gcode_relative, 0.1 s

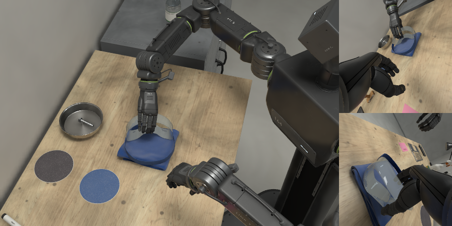R 427 -331 73, 17 -3 -98, 38 93 4, 64, tips 13 -1 105, 18 76 106, 3 76 106, -11 78 102, -24 84 88. L 478 -11 171, 0 0 -100, -18 98 0, 30, tips 13 -18 104, 18 -61 105, 3 -61 105, -10 -61 102, -23 -63 92. Camera 817 493 1175, -32 -57 -76, -87 49 0

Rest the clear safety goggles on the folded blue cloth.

T1 G91 G1 X-0.1 Y-0.2 Z10.0 A0.0 B0.0 C0.0 S64.7
T1 M100 (little) 0.3 -2.0 0.7
